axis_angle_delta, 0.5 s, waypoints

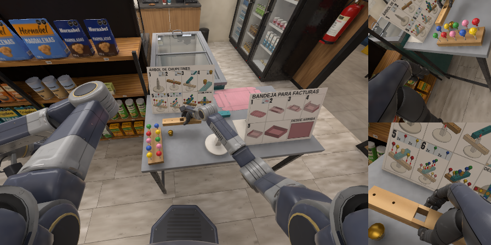R 612 0 897, -4 37 -93, 100 10 0, 33, tips 15 22 124, 24 70 125, 6 70 125, -10 42 57, -22 41 51. L 335 439 1022, -1 0 -100, -84 55 1, 96, tips 15 12 123, 21 -106 124, 4 -106 125, -13 -107 122, -28 -104 102. Base. Head 0 52. Camera 110 2 1521, 61 0 -79, 0 -100 0

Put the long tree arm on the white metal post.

right position: -3.6 -6.5 8.1; rotation: 0.76 0.62 -0.17 0.7; gripper: 1.8; thumb: 0.2 2.0 -0.6; index: -0.1 -1.0 -0.2; middle: 0.0 -1.0 -0.3; ring: 0.0 0.0 0.0; little: 0.0 0.0 0.0
left position: 0.0 0.0 0.0; thumb: 0.0 0.0 0.0
base: 0.0 0.0 0.0
